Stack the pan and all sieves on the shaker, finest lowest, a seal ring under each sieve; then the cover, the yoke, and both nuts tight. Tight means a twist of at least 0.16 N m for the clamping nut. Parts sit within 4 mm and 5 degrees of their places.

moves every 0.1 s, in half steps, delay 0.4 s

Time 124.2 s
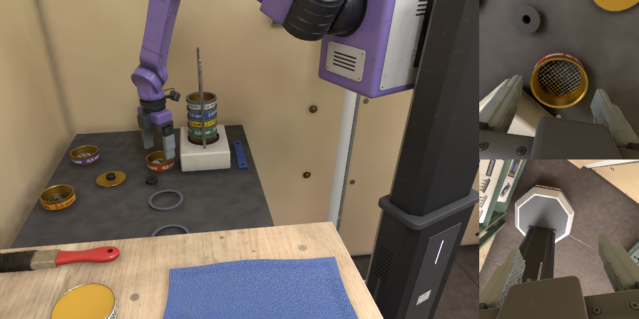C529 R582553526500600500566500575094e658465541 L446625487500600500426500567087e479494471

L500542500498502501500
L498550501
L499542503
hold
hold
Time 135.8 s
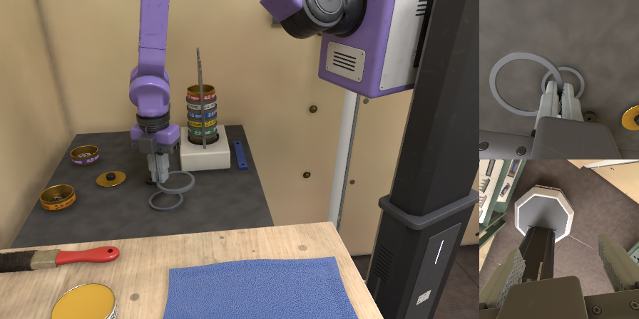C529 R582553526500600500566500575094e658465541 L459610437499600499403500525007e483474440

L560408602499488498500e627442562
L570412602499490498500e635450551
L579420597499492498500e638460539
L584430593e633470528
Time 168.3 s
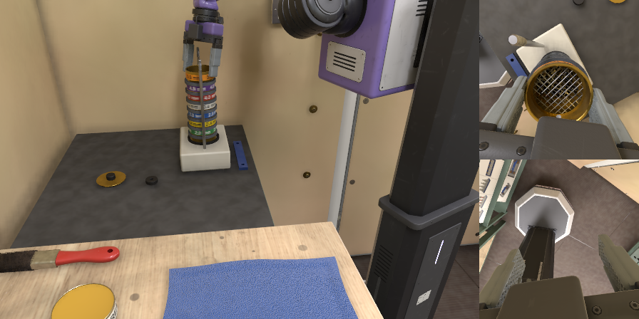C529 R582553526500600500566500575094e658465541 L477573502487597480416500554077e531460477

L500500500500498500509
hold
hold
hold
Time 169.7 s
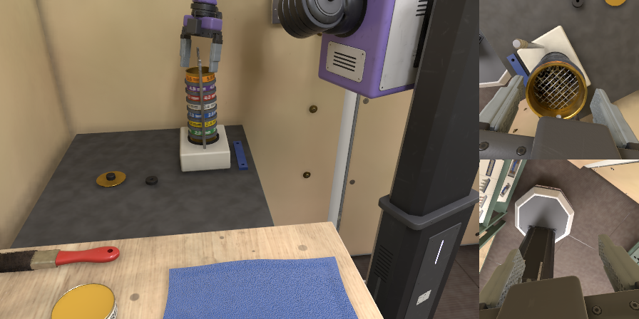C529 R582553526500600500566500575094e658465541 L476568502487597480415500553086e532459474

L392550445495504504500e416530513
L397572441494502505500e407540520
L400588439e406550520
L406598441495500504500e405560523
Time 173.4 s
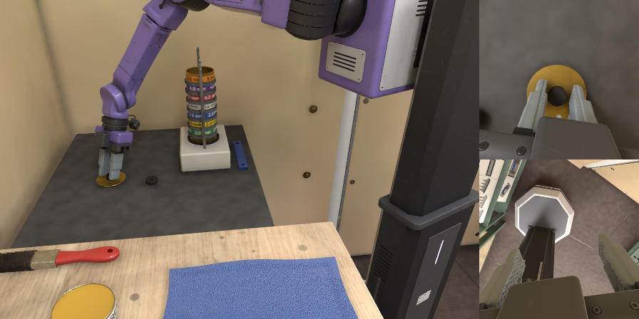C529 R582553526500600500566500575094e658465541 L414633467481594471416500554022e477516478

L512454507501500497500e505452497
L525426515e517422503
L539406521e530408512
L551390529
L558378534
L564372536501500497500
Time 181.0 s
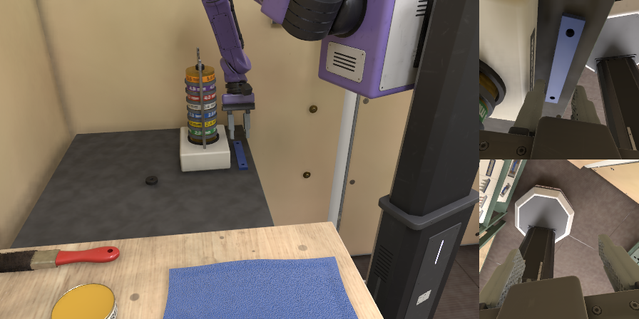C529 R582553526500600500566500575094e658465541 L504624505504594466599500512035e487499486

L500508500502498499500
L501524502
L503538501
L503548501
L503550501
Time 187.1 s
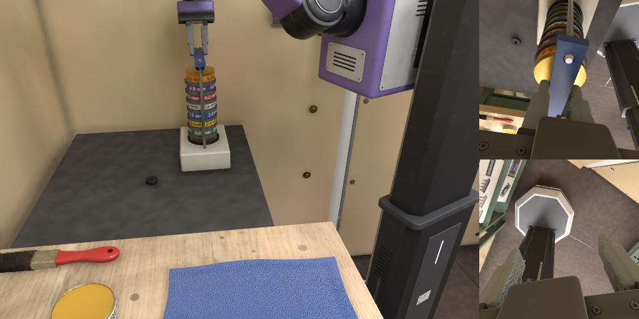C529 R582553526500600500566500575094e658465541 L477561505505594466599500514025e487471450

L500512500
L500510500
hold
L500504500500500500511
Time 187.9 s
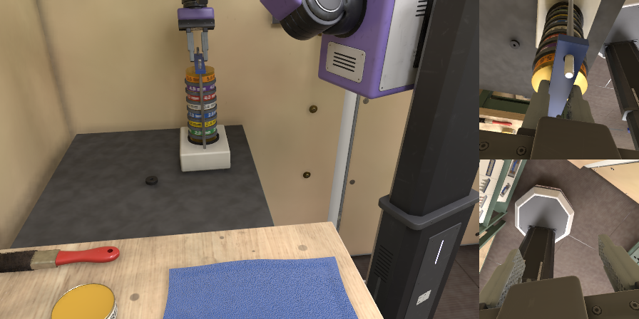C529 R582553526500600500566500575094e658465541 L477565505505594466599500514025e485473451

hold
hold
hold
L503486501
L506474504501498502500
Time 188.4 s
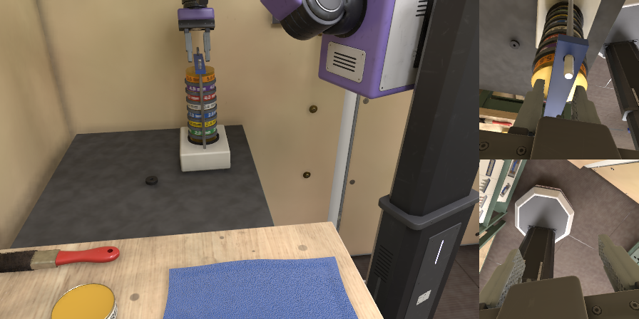C529 R582553526500600500566500575094e658465541 L477565505505594466599500514036e485473451

L514458511504496503500
L526450518507492501510
L548454535512486501500
L567466552517478503500
L578498567520470506500e525484524
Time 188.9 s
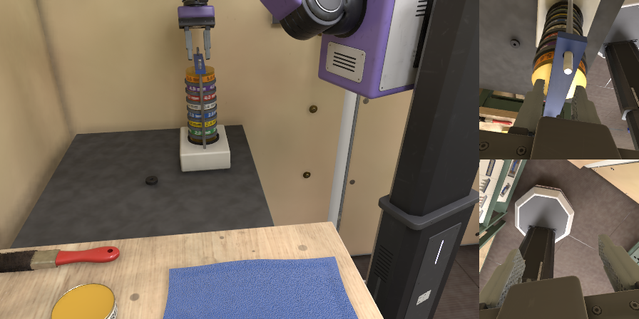C529 R582553526500600500566500575094e658465541 L477562506505594467599500515036e486472450

L579532578523464507500
L569572580526460508500
L554600581527458510500
L536620576527458511500
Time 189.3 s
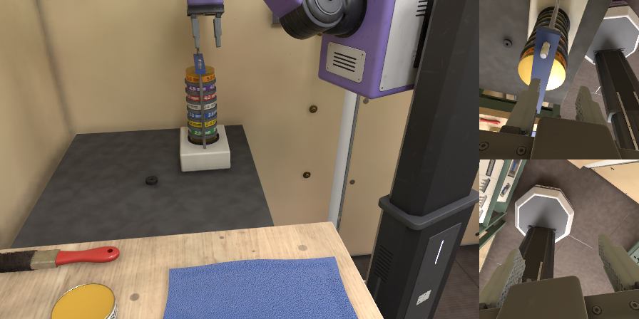C529 R582553526500600500566500575094e658465541 L486556513506597475597501524046e491468451

L521630572527458511500e513528584
L507636565527458514500e516536590
L495638560525460515500
L484640554523460516500
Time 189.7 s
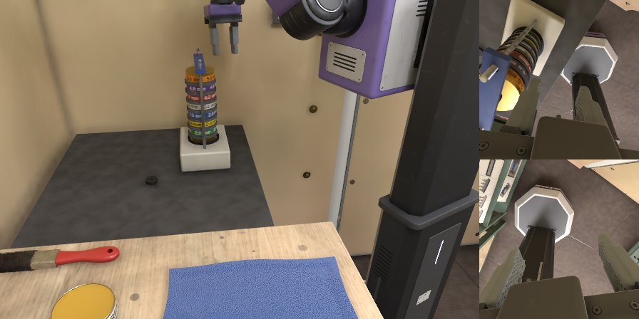C529 R582553526500600500566500575094e658465541 L495569525504599488589501545046e494469461

L475640550521460517500
L468638544518462516500
L462634540516464515500
L457622536512468512500
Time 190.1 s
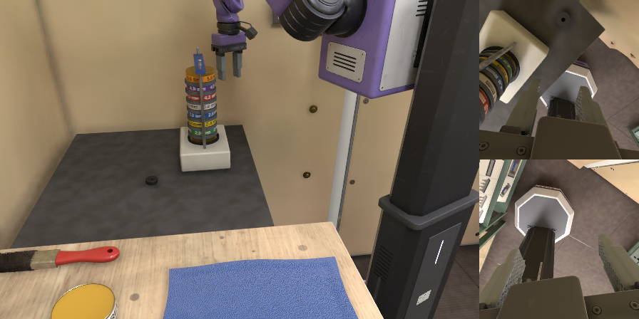C529 R582553526500600500566500575094e658465541 L496591535498600501577501564046e497475477

L455606532510472511500
L461586525508478507500
L471564518504484505500
L482540509504492503500
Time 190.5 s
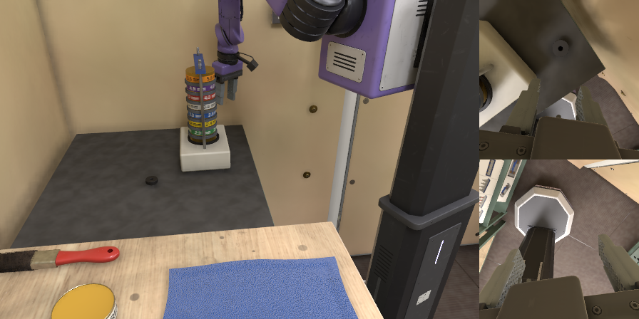C529 R582553526500600500566500575094e658465541 L490612542489599508562501578046e503487492

L491520504
Le496506500
L498502501
hold
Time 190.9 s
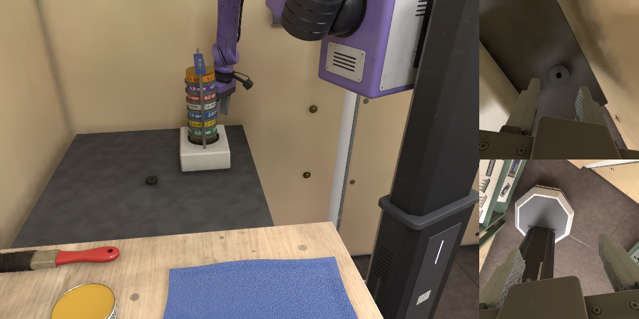C529 R582553526500600500566500575094e658465541 L485624545486599509554500584046e504498498

hold
hold
L498514501
L495528504500498500500
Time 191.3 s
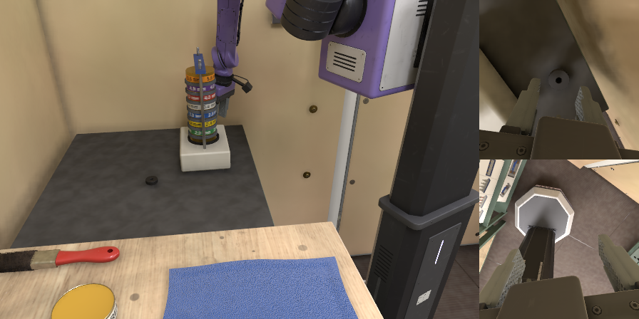C529 R582553526500600500566500575094e658465541 L485625546485598509553500585046e504498499

L495544504
L497550504
L498548501
L500542500
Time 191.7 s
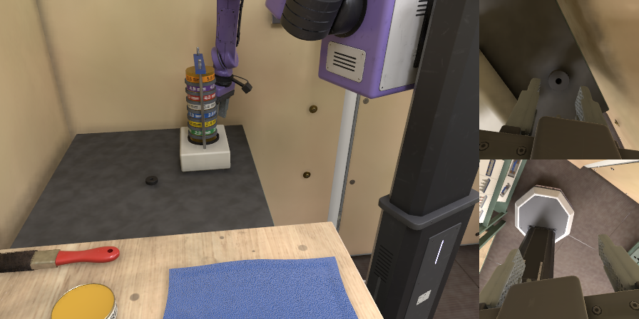C529 R582553526500600500566500575094e658465541 L484626546485598510553500585046e504500499

L502528499
hold
hold
hold
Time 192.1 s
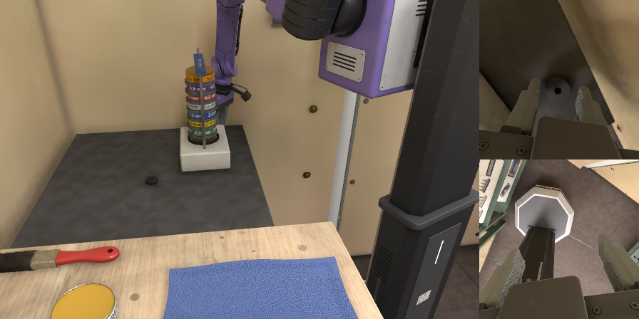C529 R582553526500600500566500575094e658465541 L484634546485598509553500585046e504507501

hold
L499500498500500500474
hold
hold
hold
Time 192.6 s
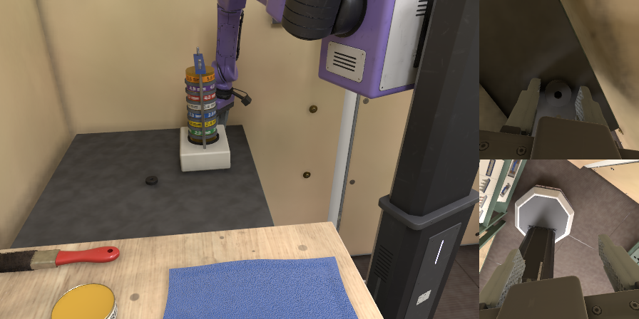C529 R582553526500600500566500575094e658465541 L484636546485598509553500585046e504508502

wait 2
L505482496500496500500
L509464491501492502500
L518438482501482502500
L524420475502472504500
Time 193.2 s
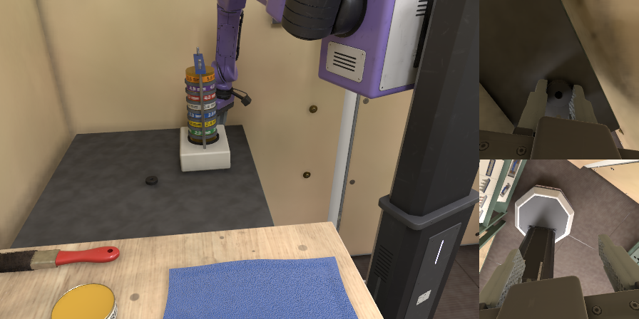C529 R582553526500600500566500575094e658465541 L484636546485598509553500585030e504508502

L526400470501458502500
L525384468500446500500e546396471
L523372469499438498500e535394457
L519366469498432496500
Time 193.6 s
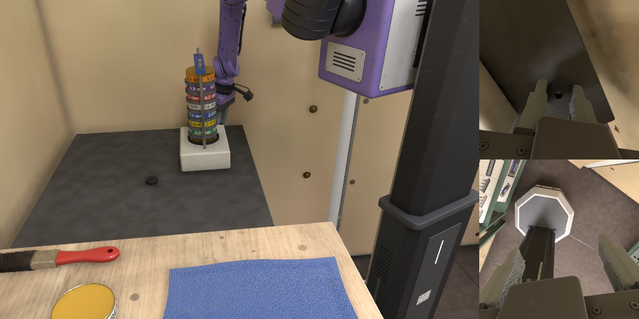C529 R582553526500600500566500575094e658465541 L486628544483598509546500589030e508500501

L515362471497430495500
L510360471497426493500
L506360471498424492500
L503360470499422494500
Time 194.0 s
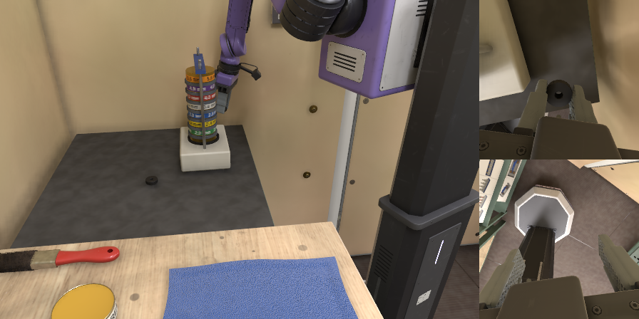C529 R582553526500600500566500575094e658465541 L490609539481598504517499599030e515484496

L496360469501420493500e528430429
L492362469500418496500e528438429
L483366464500416496500e528448433
L474372459498412496500e532458441
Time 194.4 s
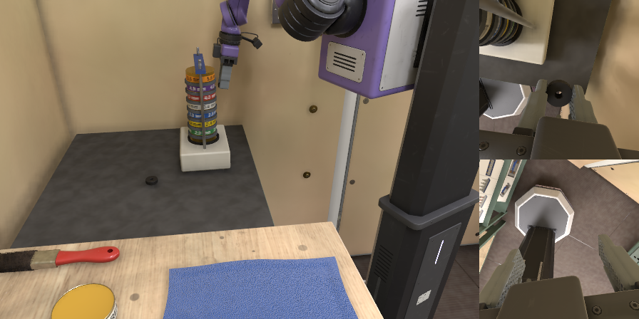C529 R582553526500600500566500575094e658465541 L491587535484599497477499597030e520469485

L461384454499412498500e529468453
L448400451497412499500e521478466
L437422450495416503500e509488482
L432444450495424503500
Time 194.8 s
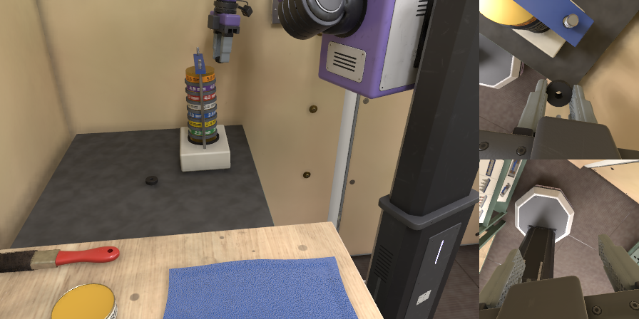C529 R582553526500600500566500575094e658465541 L489566529489599492436500577030e525460475

L438466458493440503500
L451484468495456503500
L471494481496474502500
hold
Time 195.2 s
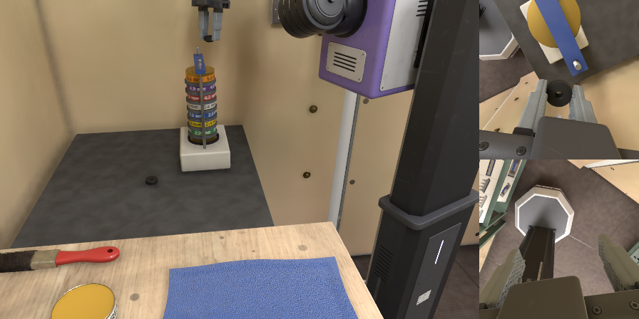C529 R582553526500600500566500575094e658465541 L480552522494599486408500540030e527457470

hold
hold
hold
hold
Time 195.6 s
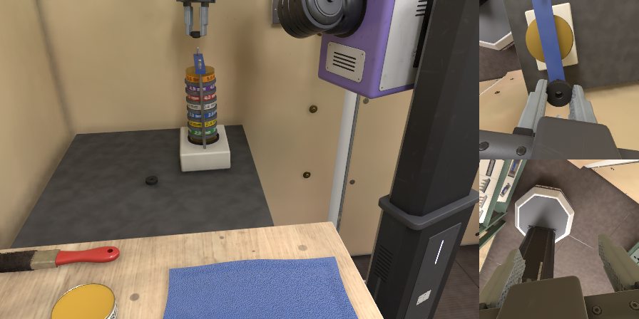C529 R582553526500600500566500575094e658465541 L474550518496599483402500522030e526458471

L498502501
L499506503
L502510504
L503512505
L503512505
L502512504
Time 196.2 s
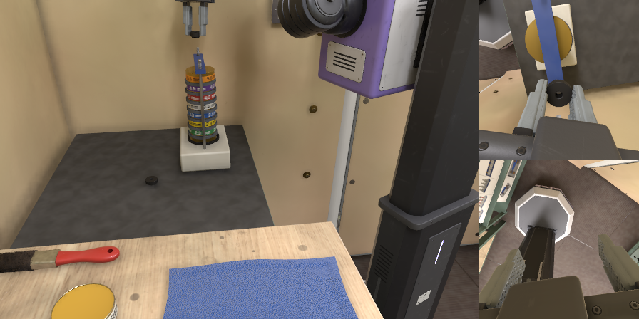C529 R582553526500600500566500575094e658465541 L474551518496599483402500521030e526458471

L502512504
L502512504
L503512505
L503512505
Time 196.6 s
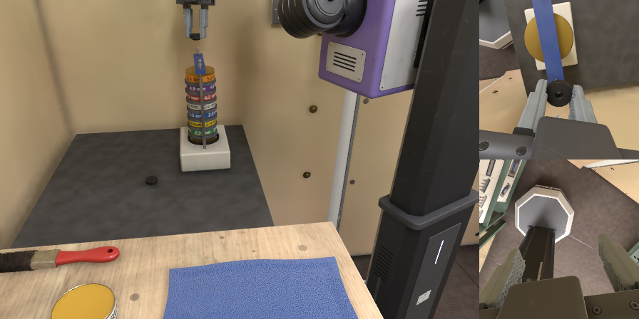C529 R582553526500600500566500575094e658465541 L474552518496598483402500521030e525459472

L502512504
L501512502
L500512500
L500512500
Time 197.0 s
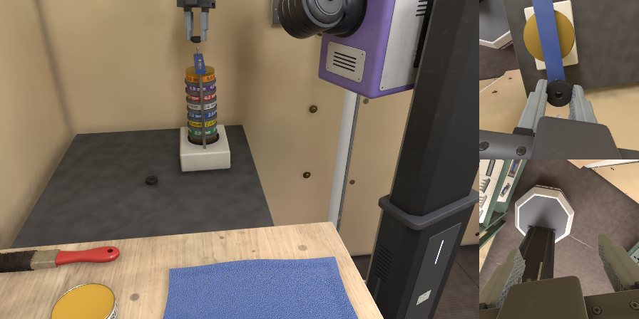C529 R582553526500600500566500575094e658465541 L474554519496598483402500521030e525459473

L500512500
L500512500
L500512500
L500512500
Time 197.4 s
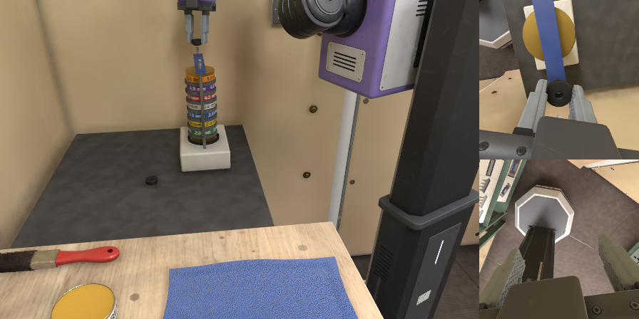C529 R582553526500600500566500575094e658465541 L474556519496598483402500521030e525460474

L500514500
L500516500
L500514500
L500512500
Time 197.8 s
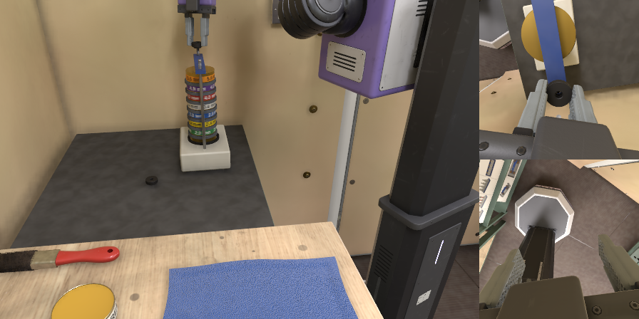C529 R583553526500600500566500575094e658465541 L474558519496598483402500521030e524460475

L500508500
L500506500
hold
hold
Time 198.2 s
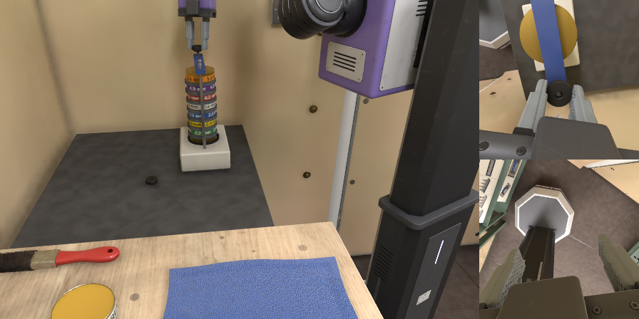C529 R582553526500600500566500575094e658465541 L474561519496598483402500521030e524461476

L498502501500500500512
hold
hold
hold
L502500499502498499500
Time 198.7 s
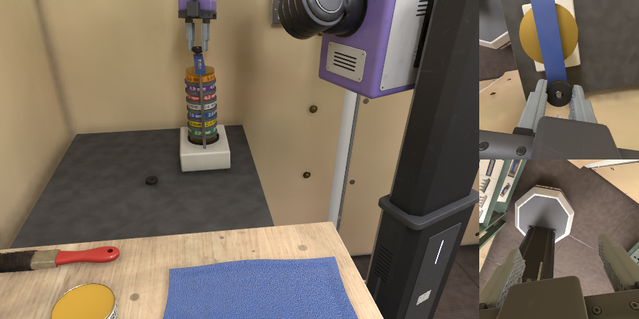C529 R583553526500600500566500575094e658465541 L475561519496598483402500521030e524461476

L502502499514490498500
L500504500527480496500
L498504501531474494500
L499502498525472497500
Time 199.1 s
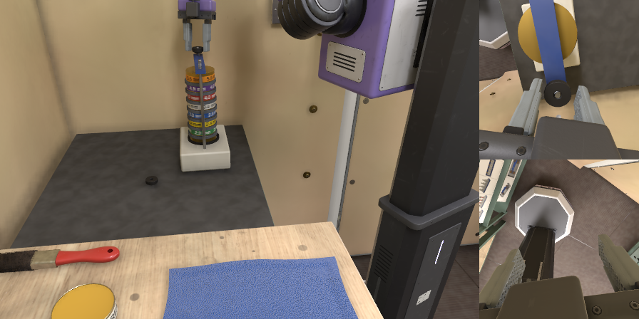C529 R582553526500600500566500575094e658465541 L474561519496598483402500521042e523461476

L499500498514478498500
hold
hold
L501500502
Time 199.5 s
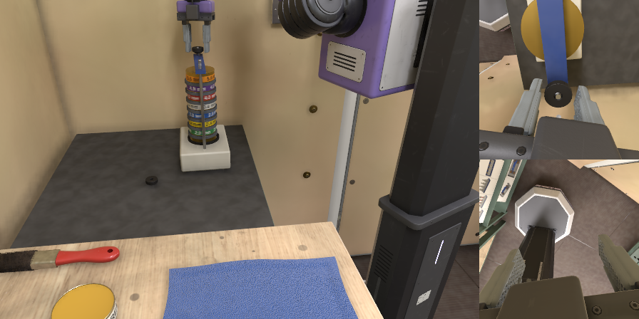C529 R582553526500600500566500575094e658465541 L474562519500600497400500510042e522459471

hold
hold
hold
L501498497500500500478
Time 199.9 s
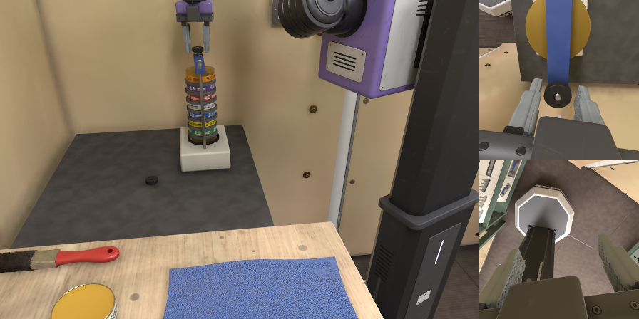C529 R582553526500600500566500575094e658465541 L474562520500600499400500504042e522458470

hold
hold
hold
L497498499501508502500
L497498499501550502500
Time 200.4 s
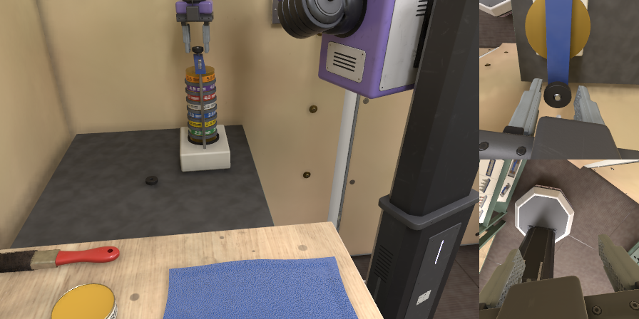C529 R582553526500600500566500575094e658465541 L475562519501600499400501504029e522458470

L497498499503598501500e458496462
L497498499503636501500
L497498499503654501500e430500440
L497498499503660501500
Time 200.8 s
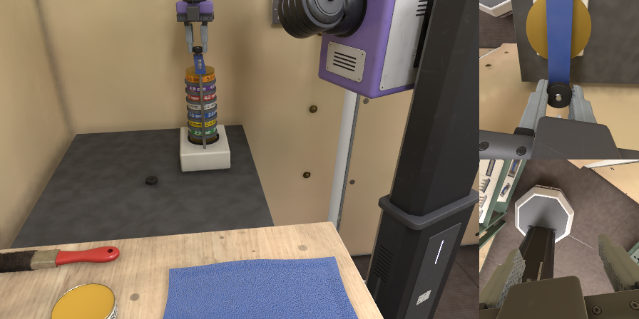C529 R583553526500600500566500575094e658465541 L475562519500600499400500509029e521458470

L497498499502662499500
L497498499502662499500e421520440
L497498499502660499500
L497498499500660500500e419534441
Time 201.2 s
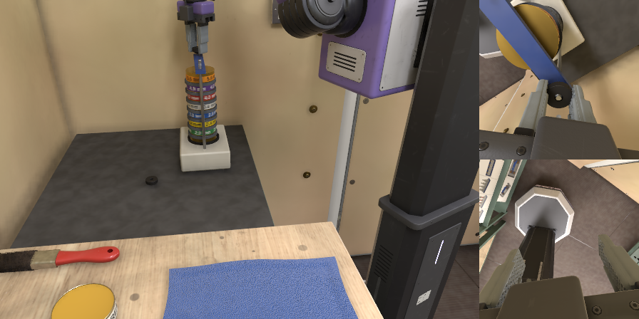C529 R583553526500600500566500575094e658465541 L475562519500600500435500576029e512458462

L497498499500660500500
L497498499500662500500
L497498499500662500500e426552451
L497498499500662500500
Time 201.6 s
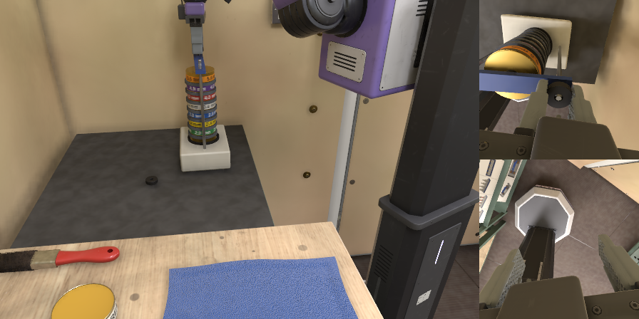C529 R583553526500600500566500575094e658465541 L475562519500600500518500598029e500461453

L497498499500662500500
L497498499500660500500e439564465
L497498499500660500500
L498498501500660500500
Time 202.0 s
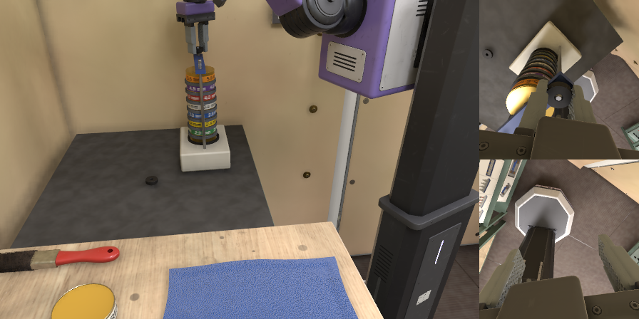C529 R582553526500600500566500575094e658465541 L475562519500600500588500548029e488469445

L498498501500662500500e456562477
L498498501501662502500
L497498499501662502500
L497498499501662502500e470554483
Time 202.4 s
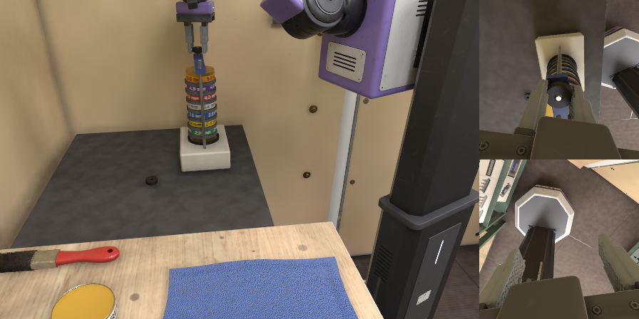C529 R582553526500600500566500575094e658465541 L475562519500600500593500463029e479479440

L497498499501662502500
L497498499501662502500
L497498499501662502500e481544493
L497498499501662502500
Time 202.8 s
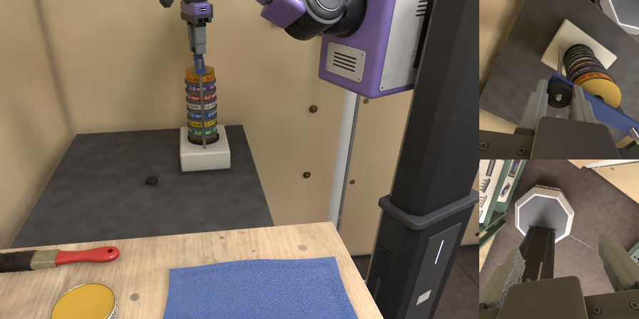C529 R582553526500600500566500575094e658465541 L475562519500600500530500405029e473488437

L497498499501662502500
L497498499501662502500
L497500499501662502500
L497500499501662502500e489532496
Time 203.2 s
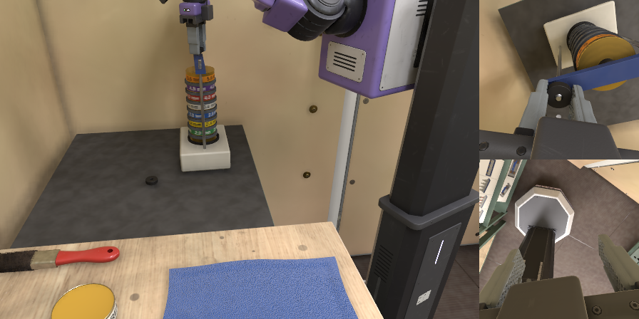C529 R583553526500600500566500575094e658465541 L475562519500600500445500416029e470495436

L497500499501654502500
L497498499501612502500
L497498499501564502513
hold
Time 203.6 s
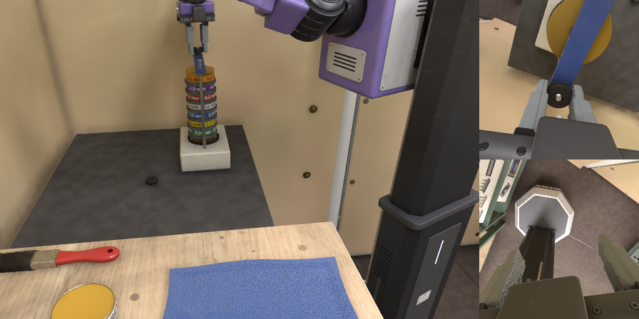C529 R583553526500600500566500575094e658465541 L475562519500600500401500489029e468500436

hold
hold
L503500501500492500500
L503500501500452500500
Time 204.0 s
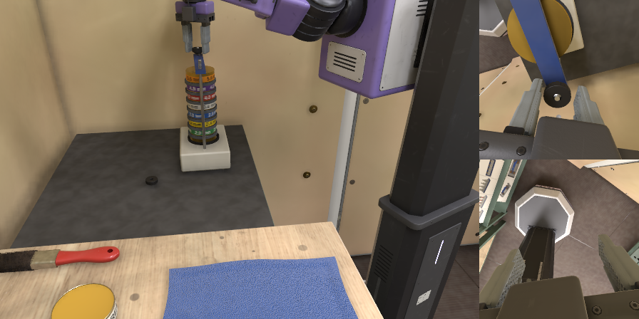C529 R582553526500600500566500575094e658465541 L474562519500600501407500537042e468502435

L503500501500404500500
L500500500499364498500e505480502
L500500500499346498500
L500500500500340500500
